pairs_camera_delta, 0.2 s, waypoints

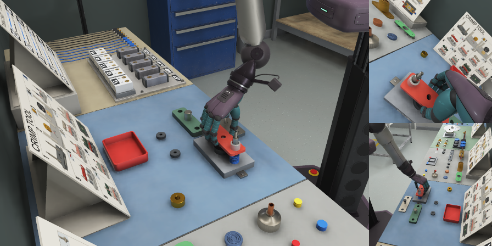R 107 37 921, 4 83 56, -83 34 -45, 45, tips 16 16 124, 21 77 125, 4 75 126, -13 73 122, -28 72 109. Camera 1401, -4 -83 -56

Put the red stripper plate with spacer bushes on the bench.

position x=-1 y=-26 z=-18 rotation rx=+0.0 ry=+0.0 rz=+0.1 grip=-15 thumb thumb_x=+1 thumb_y=+25 thumb_z=-6 index index_x=+0 index_y=-14 index_z=-2 middle middle_x=+0 middle_y=-10 middle_z=-2 ring ring_x=+0 ring_y=-4 ring_z=-1 little little_x=+0 little_y=+0 little_z=+0
